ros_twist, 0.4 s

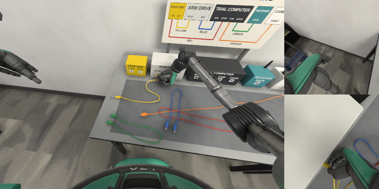R 593 -97 40, 19 84 -51, -11 -49 -86, 1, tips 14 37 124, 24 56 126, 5 49 125, -10 40 62, -21 39 56. L 416 403 239, 3 -32 -95, -69 -70 21, 96, tips 15 12 123, 21 -106 124, 4 -106 125, -13 -107 122, -28 -104 102. Base. Head 0 49. Camera 115 0 527, 59 0 -80, 0 -100 0

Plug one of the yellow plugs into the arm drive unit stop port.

right_twist: {linear: {x: 0.022, y: -0.004, z: 0.000}, angular: {x: 0.00, y: 0.00, z: 0.00}}
right_gripper: {position: 0.000}
right_thumb: {thumb_x: 0.004, thumb_y: 0.030, thumb_z: -0.019}
right_index: {index_x: -0.004, index_y: -0.020, index_z: -0.011}
right_middle: {middle_x: -0.001, middle_y: -0.015, middle_z: -0.010}
right_ring: {ring_x: 0.000, ring_y: 0.001, ring_z: -0.007}
right_little: {little_x: -0.001, little_y: 0.000, little_z: -0.006}
left_twist: {linear: {x: 0.000, y: 0.000, z: 0.000}, angular: {x: 0.00, y: 0.00, z: 0.00}}
left_gripper: {position: 0.096}
left_thumb: {thumb_x: 0.000, thumb_y: 0.000, thumb_z: 0.000}
left_index: {index_x: 0.000, index_y: 0.000, index_z: 0.000}
left_middle: {middle_x: 0.000, middle_y: 0.000, middle_z: 0.000}
left_ring: {ring_x: 0.000, ring_y: 0.000, ring_z: 0.000}
left_little: {little_x: 0.000, little_y: 0.000, little_z: 0.000}
cmd_vel: {linear: {x: -0.001, y: 0.000}, angular: {z: 0.000}}
head: {pan: 0.00, tilt: 0.00}
